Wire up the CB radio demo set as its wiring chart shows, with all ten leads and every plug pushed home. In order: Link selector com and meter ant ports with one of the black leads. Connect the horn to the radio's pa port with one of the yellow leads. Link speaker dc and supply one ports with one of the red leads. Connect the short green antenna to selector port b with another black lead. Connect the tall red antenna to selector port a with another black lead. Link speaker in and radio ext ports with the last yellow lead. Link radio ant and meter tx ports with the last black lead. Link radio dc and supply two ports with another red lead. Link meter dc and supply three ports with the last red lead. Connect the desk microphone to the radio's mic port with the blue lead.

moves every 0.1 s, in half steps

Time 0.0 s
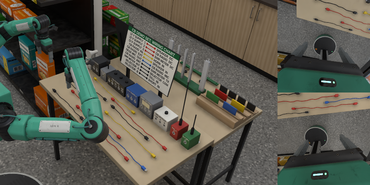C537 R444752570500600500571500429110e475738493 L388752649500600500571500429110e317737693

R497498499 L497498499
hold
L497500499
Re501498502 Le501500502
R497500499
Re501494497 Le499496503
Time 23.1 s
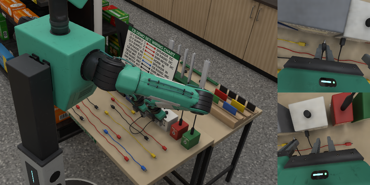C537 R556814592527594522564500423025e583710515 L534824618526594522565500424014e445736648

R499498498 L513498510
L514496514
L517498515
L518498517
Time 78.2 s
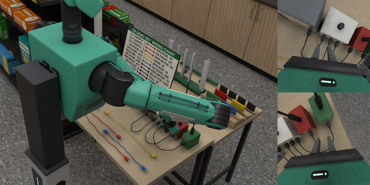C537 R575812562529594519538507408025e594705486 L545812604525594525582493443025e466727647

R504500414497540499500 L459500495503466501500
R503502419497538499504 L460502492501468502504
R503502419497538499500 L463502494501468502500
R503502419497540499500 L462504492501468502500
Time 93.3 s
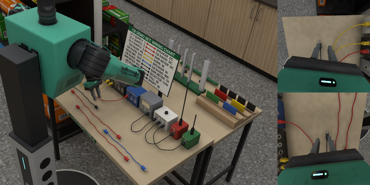C537 R462819643526594478436500423029e515741597 L408819707483594530587500549029e344710698

R491520478500534500500 L489520479500466500500
R491516484500528500500 L493514483500472500500
R494506491500516500500 L495508489500484500500
hold
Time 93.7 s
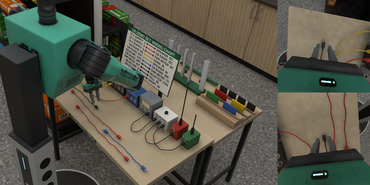C537 R460822641522594474424500435029e514745594 L407822704479594527577500563029e346713697

R501498497
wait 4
L502496499
hold
hold
hold
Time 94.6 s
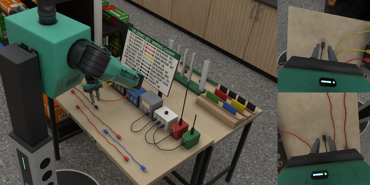C537 R461822641522594474424500435029e514745594 L407822704479594527578500563029e346713697

R499524498502502499497 L499522498501496502497
R500548500 L497542499501494502507
R499550498500502500500 L499546498500496500500
R499536498 L500534500
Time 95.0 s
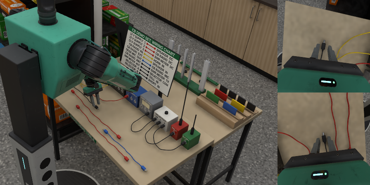C537 R461830641522594474423500436026e511747594 L407830705477594526576500565029e349717696

R499520498 L498518496
L498504496
hold
hold
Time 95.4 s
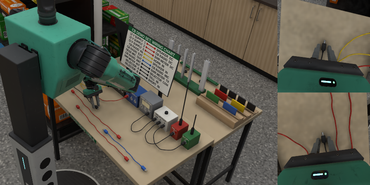C537 R460833641522594474423500436026e509748594 L407832705477594526576500565026e350719696

R501498497501500502474 L501498497500500500474
hold
hold
hold
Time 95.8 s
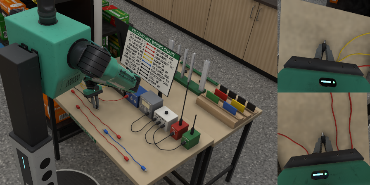C537 R461833641521594474423500436014e510748593 L407832705477594526576500565014e350719696

R499496498 L499494498
R499484498 L499482498
R501468497500498500500 L501466497500502500500
R504452494500490500500 L503452497500510500500
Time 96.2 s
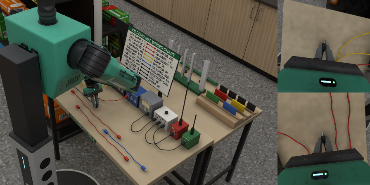C537 R461829641522594474424500436014e511747594 L407829705478594526576500565014e348717696

R507444491500478500500 L507444495500522500500
R523442486499470498500e537474500 L521442489500530500500
R541446483499466498500 L541446483500536500500
R553456481500464500500 L556456477501538502500e529484514
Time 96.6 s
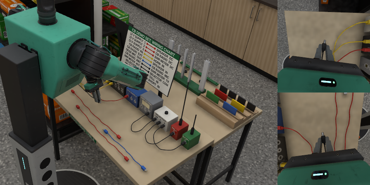C537 R465817639527594480438501421014e520741593 L411817703484594530588500547014e346711698

R559466480500462500500 L566466471501536502500e543490515
R560476482500462500500 L575474467500536500500
R560484482500462500500 L577482462500538500500
R559490480499462498500 L576490458500538500500
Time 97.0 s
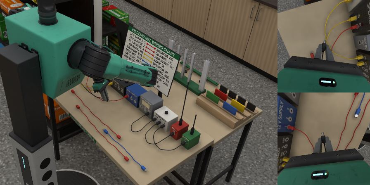C537 R478812636532594488464501407014e533733590 L427812696492594534598500521014e356710700

R559494480499464498500 L575496456500536500500
R560498478498464501500 L579500455500536500500
R560502478498464501500 L581502454500538500500
R558504478500462500500 L582502453500538500500e574508500
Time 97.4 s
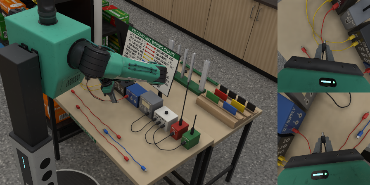C537 R491812631534594497491500400014e543726584 L444812687502594534600501493014e370713701

R556504479502462499500 L580502452499538498500e575504498
R556502479500464500500 L581500450499536498500
R557502481500464500500 L582500452500536500500
R556504484500462500500 L582504453500538500500
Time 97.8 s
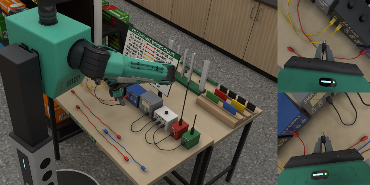C537 R503813627534594507519500402014e552719576 L462813677511594532594501465014e386714699

R556508488500462500500 L584508457500538500500
R552518496500464500500 L584514463499538498500
R552526505500464500500 L581524471499536498500
R541532516500464500500 L572532479500536500500
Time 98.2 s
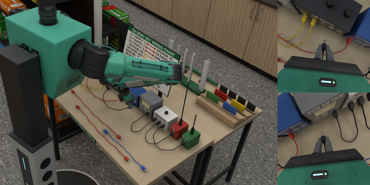C537 R515817627530594516546500411014e558713569 L480816669520594528580500441014e401716695

R531534524500464500500 L560536488500536500500
R522532523500472500500 L544532497499528498500
R514524518502482499500 L527524502499518498500
R504512509 L511512500
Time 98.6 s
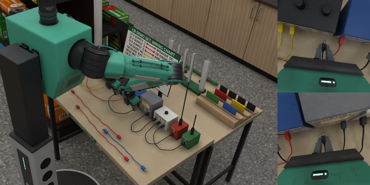C537 R521824631526594522564500423014e558713569 L491824668525594522566500425014e410719691

R499500503500498500500
R497496499 L497498499500502500500
hold
hold
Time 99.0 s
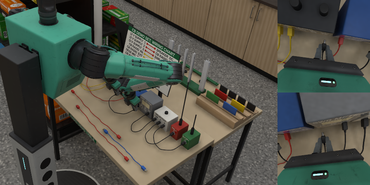C537 R522824632526594522564500423014e558713569 L492824668526594522565500424014e410719691

hold
hold
R497498499 L496498500
R496498500
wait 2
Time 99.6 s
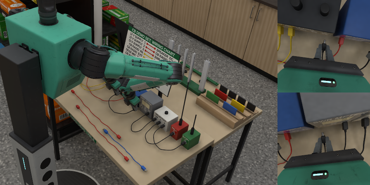C537 R521824632526594522564500423014e558713570 L491824668526594522565500424014e410719691

hold
R509498501502498499500 L501498508502500499500
R519496505 L507498517
R521496509 L512496519
R518496512 L515496515499500498500
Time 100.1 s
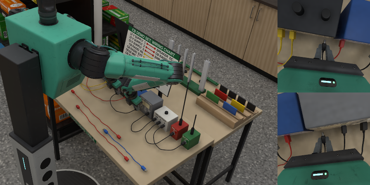C537 R524824633526594523565501424014e559712569 L493824671526594523565501424014e410718691

R517498515 L517498515
R518498517 L517498515
R520496518 L518498517
R520498518 L520498518
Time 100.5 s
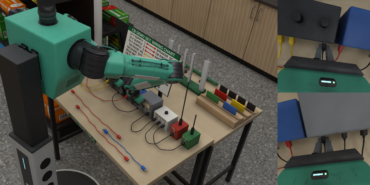C537 R527824636525594522565501424014e559711570 L496824673526594522565500424014e412718690

R518498517 L518498517
hold
R504498505 L504498505
R495498498 L495498498
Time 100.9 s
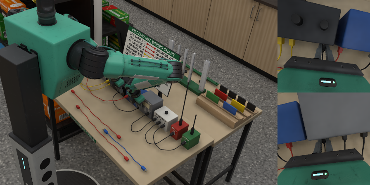C537 R528824636525594522565500424014e558711570 L496824674526594522565500424014e413718690

R494498496
L495498498
hold
hold
hold
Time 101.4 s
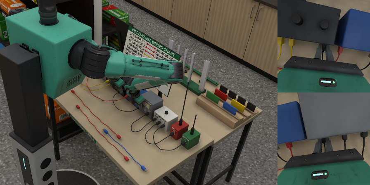C537 R528824636526594523565501424014e559712570 L496824674527594522565500424014e412718691

R497498497500500500515 L497498497500500500515
R495498498500500500511 L495498498500500500511
hold
R497498499
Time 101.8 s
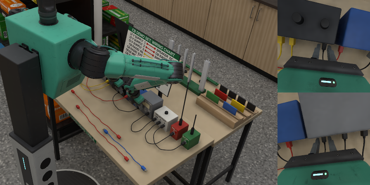C537 R528824636526594523565501424029e559712569 L496824674527594522565500424025e411718691

R499494498 L499494498
R496474495 L497474497
R493452492 L491452495500498500500
R494448481499508498500e512472493 L478450498500490500500
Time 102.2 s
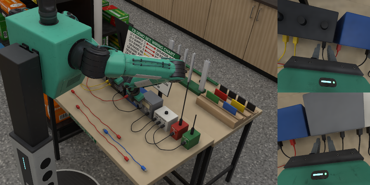C537 R527818635526594523564501424025e560709568 L495818673526594522566500425025e410715692

R495462465499518498500e512480487 L461462505500482500500
R493472451500528500500 L444474510500474500500
R488482440500534500500 L429482512500468500500
R483490438500536500500 L423488512500464500500
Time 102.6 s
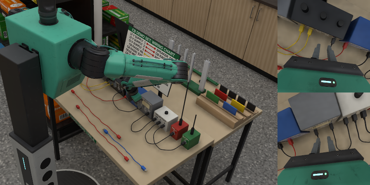C537 R525813624531594517547500411025e563707563 L482813675521594527580500440025e402712697

R481494438500536500500 L420494511500464500500
R480498439500536500500 L420500511501464502500
R480502441500536500504 L424502509501464502504
R479502444500536500500 L426502509500464500500
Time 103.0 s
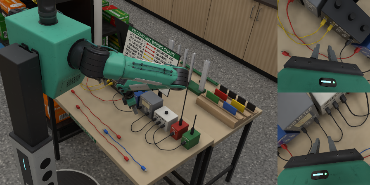C537 R521813611534594508521501402029e563711557 L466813678512594532593500464029e390714699

R480502446500536500500 L425504507500464500500
R477502444498536501500 L425504507500464500500
R475504445498536501500 L427502506500464500500e456504503
R475504450500536500500e495520487 L430502503500464500500
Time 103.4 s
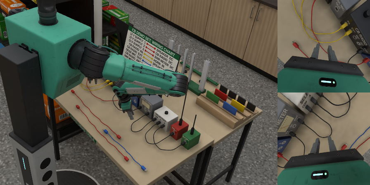C537 R516814599534594498493500400029e563717552 L450814680504594534600500491029e378716700

R473502450500536500500 L432502504500464500500
R472502453500536500500 L434502501500464500500
R471504456500536500500 L435504499501466502500
R472508457500536500500 L438506497501466502500
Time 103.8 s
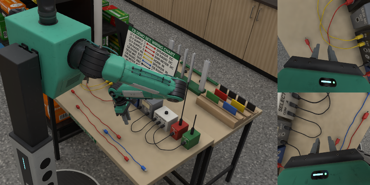C537 R511814590532594489466501406029e561722548 L435814680494594534598500517029e368717699

R470510458500536500500 L439510494500464500500
R467514462500536500500 L443514493500464500500
R467518466500536500500 L447518491500464500500
R471522471500536500500 L451522492500464500500
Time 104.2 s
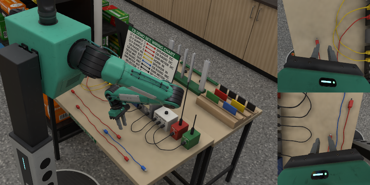C537 R504818582528594481442500419029e558728544 L424818679485594531590500544029e360720697

R473522476500536500500 L459522491500466500500
R480520482500532500500 L470520491500468500500
R484516487500528500500 L479516491500472500500
R491510493500516500500 L490508496500484500500
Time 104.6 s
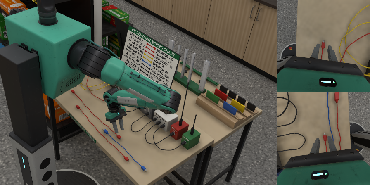C537 R500822579523594474425500434029e556734542 L418822677479594527578500562029e356723695

hold
hold
R499498498 L501498497500500500500
hold
hold
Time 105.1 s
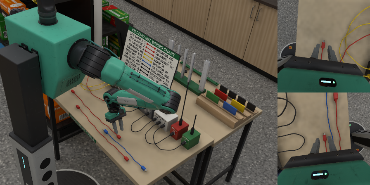C537 R500822579523594474425500434029e555734542 L418822677479594526578500563029e356723695

hold
R501500497 L501500497
hold
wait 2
R496520500500504500497 L499518498500498500497
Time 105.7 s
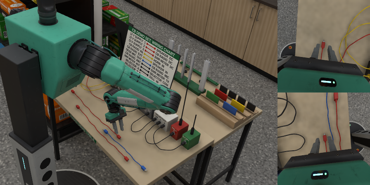C537 R500823579523594474425500434029e555734541 L418823677479594526578500563029e357724695

R493542499500508500500 L499540498501496502507
R495546498 L499544498
R497536499 L499536498
R499520498 L499520498
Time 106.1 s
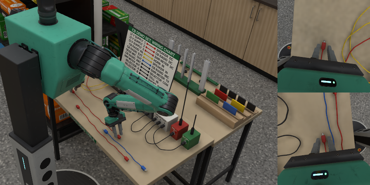C537 R499831579522594473423500437026e552738542 L418831677477594526576501564026e359728693

R499506498
hold
R499498498500500500474 L499498498502500499474
hold
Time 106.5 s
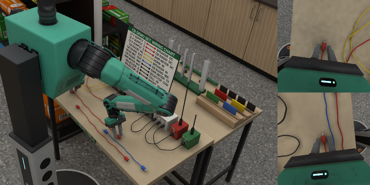C537 R499832579522594473423500437026e552739542 L418832677478594527577500564025e360729693

L499498498
hold
R499496498 L500494500
R499484498 L499482498
